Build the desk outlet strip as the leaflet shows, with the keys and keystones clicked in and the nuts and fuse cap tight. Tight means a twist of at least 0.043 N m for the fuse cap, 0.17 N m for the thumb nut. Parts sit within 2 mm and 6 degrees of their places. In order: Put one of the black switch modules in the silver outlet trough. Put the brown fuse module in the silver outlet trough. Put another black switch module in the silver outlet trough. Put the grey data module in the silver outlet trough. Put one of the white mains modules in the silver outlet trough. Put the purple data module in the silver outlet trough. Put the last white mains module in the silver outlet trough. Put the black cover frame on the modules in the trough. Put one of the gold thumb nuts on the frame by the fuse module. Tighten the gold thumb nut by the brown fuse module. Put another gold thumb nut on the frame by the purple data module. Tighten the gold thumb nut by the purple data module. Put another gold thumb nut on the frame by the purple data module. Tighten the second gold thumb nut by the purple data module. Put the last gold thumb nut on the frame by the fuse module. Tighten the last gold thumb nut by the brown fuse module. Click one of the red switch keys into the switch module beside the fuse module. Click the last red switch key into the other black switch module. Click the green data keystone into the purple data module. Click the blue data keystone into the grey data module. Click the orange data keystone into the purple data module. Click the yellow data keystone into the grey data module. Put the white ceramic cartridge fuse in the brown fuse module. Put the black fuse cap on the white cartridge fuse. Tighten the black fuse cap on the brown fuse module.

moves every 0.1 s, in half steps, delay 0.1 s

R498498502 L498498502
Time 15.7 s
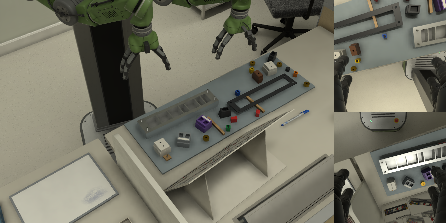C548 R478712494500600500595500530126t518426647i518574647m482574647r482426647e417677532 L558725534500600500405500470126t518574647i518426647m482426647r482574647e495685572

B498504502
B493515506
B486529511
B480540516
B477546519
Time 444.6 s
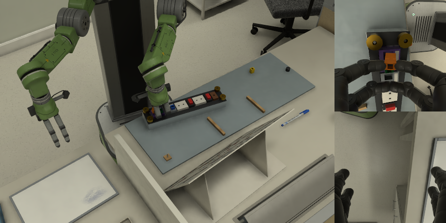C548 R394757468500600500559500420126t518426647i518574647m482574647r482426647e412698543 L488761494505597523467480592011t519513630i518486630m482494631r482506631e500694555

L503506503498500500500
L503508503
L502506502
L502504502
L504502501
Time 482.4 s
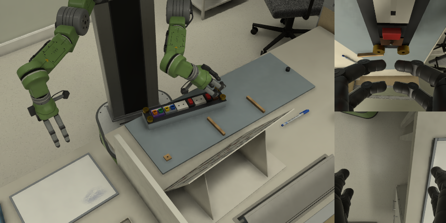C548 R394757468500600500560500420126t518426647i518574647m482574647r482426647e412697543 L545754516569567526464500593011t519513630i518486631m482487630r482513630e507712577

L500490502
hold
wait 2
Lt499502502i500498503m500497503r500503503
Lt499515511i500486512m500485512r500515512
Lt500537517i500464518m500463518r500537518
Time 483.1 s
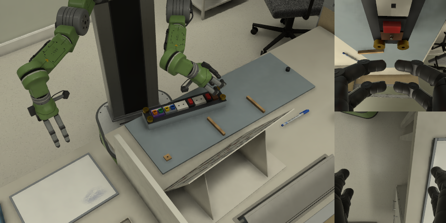C548 R394757468500600500560500420126t518426647i518574647m482574647r482426647e412697543 L544752516569567527464500593013t519514632i518485632m482486632r482514632e507710577

Lt500549514i500450514m500450514r500550514
Lt500542506i500454505m500454505r500546505
Lt500528498i500471498m500471498r500529498
hold
hold
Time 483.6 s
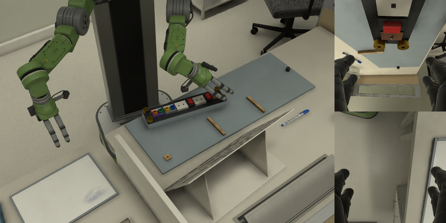C548 R394757468500600500560500420126t518426647i518574647m482574647r482426647e412697543 L544752516569567527464500593126t518571647i518429647m482429647r482571647e507710577

Lt500501500r500502500
Li500499500
L503498503t500496500i500502500m500502500r500497500
L522502513500498502500t500489500i500508500m500507500r500491500
L547506529497496503500t500488500i500512500m500512500r500488500
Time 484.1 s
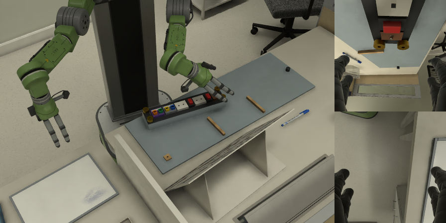C548 R394757468500600500560500420126t518426647i518574647m482574647r482426647e412697543 L545752517569567527464500593126t518572647i518428647m482428647r482572647e508711577

L580510547496490509500t500489500i500511500m500511500r500489500
L605512561493486515500t500493500i500511500m500511500r500489500
L620514570489482520500t500495500i500511500m500511500r500489500
L623514573489480522500t500496500i500511500m500511500r500489500
L623514573487478522500t500495500i500511500m500511500r500489500
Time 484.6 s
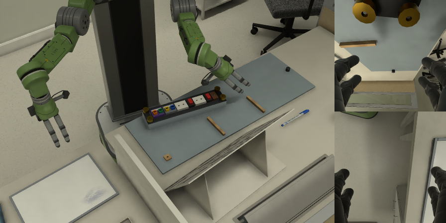C548 R394757468500600500560500420126t518426647i518574647m482574647r482426647e412697543 L568755530557577530453500588095t518557647i518446647m482445647r482554647e514714586

L623516571485478521500t500493500i500511500m500511500r500489500
L623516573483478523500t500492500i500511500m500511500r500489500
L623516573483476523500t500492500i500511500m500512500r500488500
L623516575483478521500t500492500i500512500m500512500r500488500
L623516573482478518500t500491500i500512500m500512500r500488500
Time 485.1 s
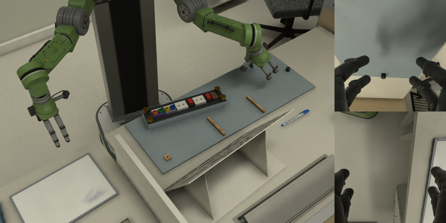C548 R394757468500600500559500420126t518426647i518574647m482574647r482426647e412697543 L599760548533590528436499577069t518546647i518461647m482462647r482538647e527713585

L623516573482480516500t500491500i500512500m500512500r500488500
L619514572485484513500t500489500i500513500m500513500r500488500
L594520558490488508500t500488500i500511500m500511500r500489500
L561526538493492505500t500488500i500506500m500506500r500494500
L529520519t500488500i500504500m500504500r500496500
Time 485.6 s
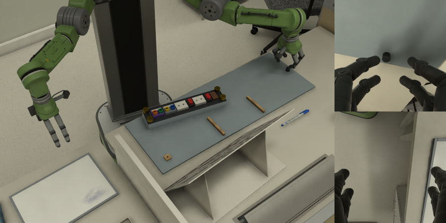C548 R394757468500600500560500420126t518426647i518574647m482574647r482426647e412697543 L625765564518596521426499567039t518533647i518477647m482478647r482523647e544709585

Lt500497499i500505498m500505498r500495498
Lt500489496i500519493m500519493r500481493
Lt500496500i500501500m500501500r500499500
Lt500492498i500509497m500509497r500491497
Lt500501502i500491503m500491503r500509503
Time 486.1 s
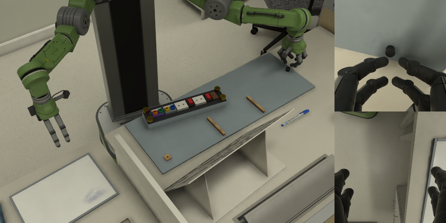C548 R394757468500600500560500420126t518426647i518574647m482574647r482426647e412697543 L628768566517597520425500566011t518518645i518491643m482491643r482509643e547709585

L500500500t500501501m500493502r500507502
L498500500
hold
hold
hold
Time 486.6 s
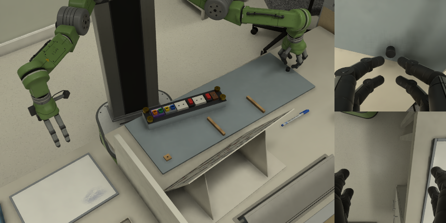C548 R394757468500600500560500420126t518426647i518574647m482574647r482426647e412697543 L628768566517596520425500566020t518519646i518482646m482482646r482518646e547709585

L498506500
L496514499
L496516499
L498514500
L498512500
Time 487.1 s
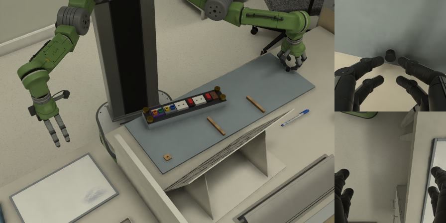C548 R394757468500600500560500420126t518426647i518574647m482574647r482426647e412697543 L628771566517597520425500566021t518519646i518482646m482482647r482518646e547710585

L498508502
hold
L500500502
Lt500498500i500502500m500503500r500497500
Lt500495500i500504500m500505500r500495500
hold
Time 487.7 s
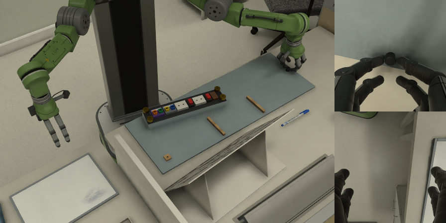C548 R394757468500600500560500420126t518426647i518574647m482574647r482426647e412697543 L628772566517597520425500566017t518517646i518483646m482484647r482516647e547710585

Lt500495500i500504500m500504500r500496500
Lt500498499i500503499m500503499r500497499
Lt500495498i500509497m500507497r500493497
Lt500492496i500514494m500511495r500489495
Li500513495
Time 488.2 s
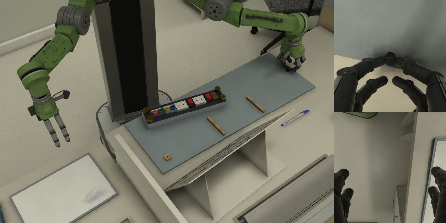C548 R394757468500600500560500420126t518426647i518574647m482574647r482426647e412697543 L628772566517597520425500566013t518515646i518486646m482492644r482508644e547710585

Lt500490496i500513495m500508497r500493497
Lm500506498
Li500513495
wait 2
L498482500
L493462496
L471440485498498500500
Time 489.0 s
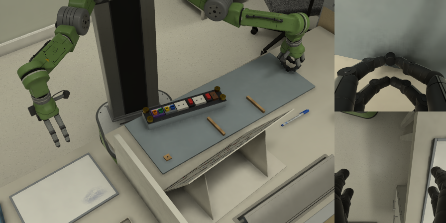C548 R394757468500600500560500420126t518426647i518574647m482574647r482426647e412697543 L628770565517596520425500566012t518514646i518486646m482494644r482506643e546709585

L445432473
L423442460500496500500
L406464452502496502500
L397484446502496502500
L396494444502494502500
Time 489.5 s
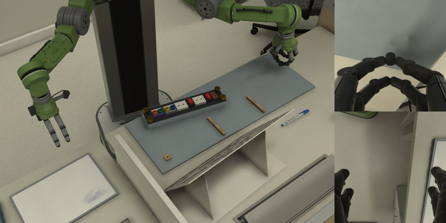C548 R394757468500600500559500420126t518426647i518574647m482574647r482426647e412697543 L611757556518597519423501564012t518514646i518486646m482494644r482506643e534707585

L395498446500494502500
L397500446500494502500
L395500446500494502500
L396500444500494502500
L396500444500494502500
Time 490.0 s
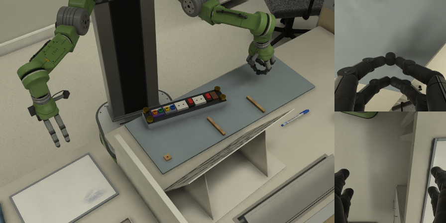C548 R394757468500600500560500420126t518426647i518574647m482574647r482426647e412697543 L585757542517596520421501561012t518514646i518486646m482494644r482506643e522705586

L395500446
L395500446500496502500
L395498446500496502500
L395498446500494502500
L401500449
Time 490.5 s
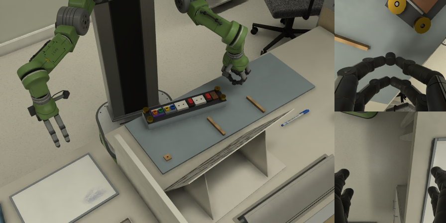C548 R394757468500600500560500420126t518426647i518574647m482574647r482426647e412697543 L558756527517596521418501558012t518514646i518486646m482494644r482506643e517701584

L419506457
L443508471499498504500
L469508485
hold
hold
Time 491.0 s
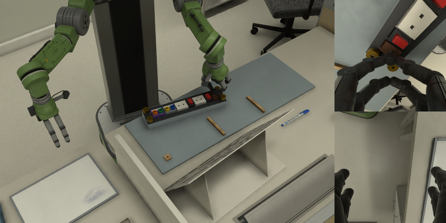C548 R394757468500600500560500420126t518426647i518574647m482574647r482426647e412697543 L543758518515597521417500556012t518514646i518486646m482494644r482506643e515699580

hold
hold
hold
L501498504
hold
hold
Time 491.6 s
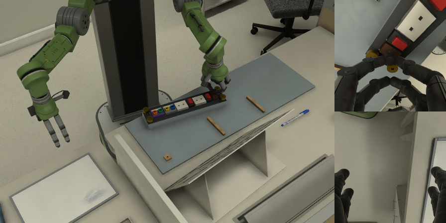C548 R394757468500600500560500420126t518426647i518574647m482574647r482426647e412697543 L543758519514597521417500556012t518514646i518486646m482494644r482506643e515699580

hold
L502502500502500498500
L502504500504500499500
Re500498500 L502506502504500499500e502510492
Re500496500 L500508502e501516496
L500510502
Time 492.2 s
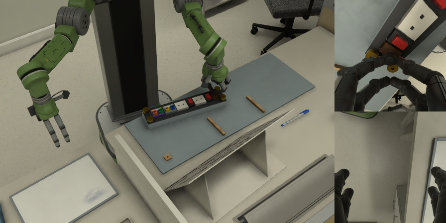C548 R394757468500600500559500420126t518426647i518574647m482574647r482426647e412697543 L543758519515596524417499556012t518514646i518486646m482494644r482506643e515699579

L500510502
L500508502
hold
hold
hold
